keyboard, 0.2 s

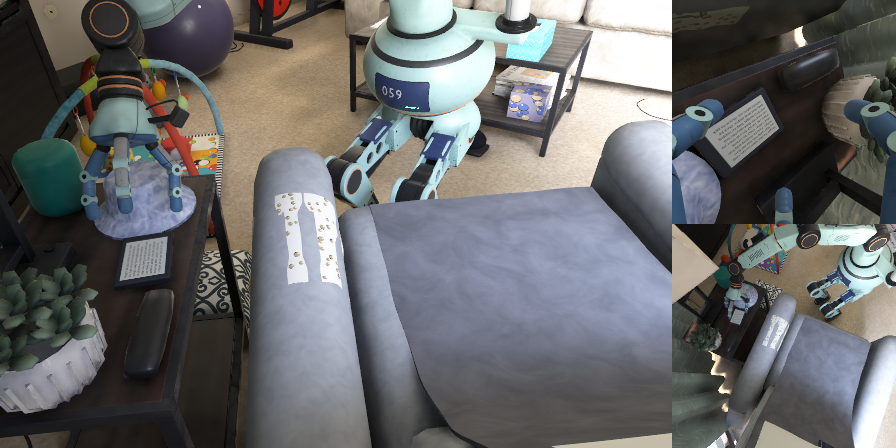R -304 395 568, 7 80 -60, -69 -40 -61, 115, tips 0 -66 146, 57 32 147, -56 32 147. Camera 1025, -2 61 79, 100 3 0

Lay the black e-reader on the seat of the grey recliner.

> a16 f8 s4 k2 e5 l5
